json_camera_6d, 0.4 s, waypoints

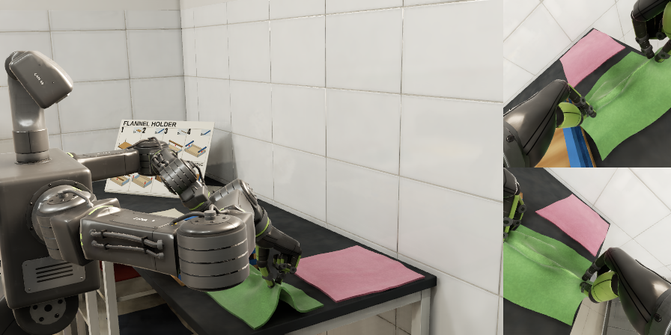R 48 231 1165, -2 96 27, 85 -13 52, 0, tips 15 38 123, 16 55 125, 7 45 63, -10 43 56, -22 42 51. L -50 205 1305, 4 99 14, -92 9 -38, 0, tips 12 -55 120, 22 -43 123, 6 -71 124, -10 -43 56, -22 -42 51. Base. Camera 549, -3 -98 -21
{"right": {"position": [0.048, 0.231, 1.165], "rotation": [-0.533, -0.236, 0.813, 0.846, -0.130, 0.517], "gripper": 0.000, "thumb": [0.015, 0.038, 0.123], "index": [0.016, 0.055, 0.125], "middle": [0.007, 0.045, 0.063], "ring": [-0.010, 0.043, 0.056], "little": [-0.022, 0.042, 0.051]}, "left": {"position": [-0.050, 0.205, 1.305], "rotation": [0.387, 0.115, -0.915, -0.921, 0.093, -0.378], "gripper": 0.000, "thumb": [0.012, -0.055, 0.120], "index": [0.022, -0.043, 0.123], "middle": [0.006, -0.071, 0.124], "ring": [-0.010, -0.043, 0.056], "little": [-0.022, -0.042, 0.051]}, "base": [0.000, 0.000, 0.000]}

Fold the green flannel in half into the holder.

{"right": {"position": [0.048, 0.216, 1.161], "rotation": [-0.532, -0.236, 0.813, 0.846, -0.129, 0.517], "gripper": 0.000, "thumb": [0.018, 0.058, 0.115], "index": [0.020, 0.036, 0.116], "middle": [0.007, 0.045, 0.063], "ring": [-0.010, 0.043, 0.056], "little": [-0.021, 0.042, 0.051]}, "left": {"position": [-0.051, 0.188, 1.301], "rotation": [0.387, 0.115, -0.915, -0.921, 0.093, -0.378], "gripper": 0.000, "thumb": [0.019, -0.079, 0.106], "index": [0.017, -0.030, 0.116], "middle": [0.005, -0.058, 0.119], "ring": [-0.010, -0.043, 0.056], "little": [-0.022, -0.042, 0.051]}, "base": [0.000, 0.000, 0.000]}
